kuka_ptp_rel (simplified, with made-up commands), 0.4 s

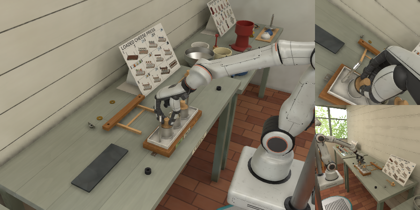R joints -2 -19 134 -17 32 9, 507 27 955, 1 3 -100, 99 -12 0, 14, tips 21 48 177, 34 83 178, 9 84 177, -15 61 80, -31 59 72. Torso joints 419. Camera 95 1032 1772, 34 -75 -56, -91 -41 0

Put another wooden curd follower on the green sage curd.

GRIP(21.2)
SET_thumb({thumb_x -2.4, thumb_y -16.0, thumb_z 3.4})
SET_index({index_x 1.9, index_y 11.0, index_z 2.9})
SET_middle({middle_x 0.2, middle_y 8.9, middle_z 1.7})
